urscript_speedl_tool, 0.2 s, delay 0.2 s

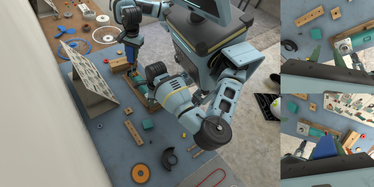R -30 582 677, -2 100 -5, -90 0 44, 42. L 77 693 468, 0 100 0, 9 0 100, 42. Base. Camera 861, 2 81 59, 100 -3 0

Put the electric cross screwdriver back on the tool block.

speedl(in_tool([0.000, 0.000, 0.000, 0.00, 0.00, 0.00]), a=5) # right
rq_move(253) # right
speedl(in_tool([0.000, 0.000, 0.000, 0.00, 0.00, 0.00]), a=5) # left
rq_move(158) # left
set_base([0.008, -0.054, 0.00])
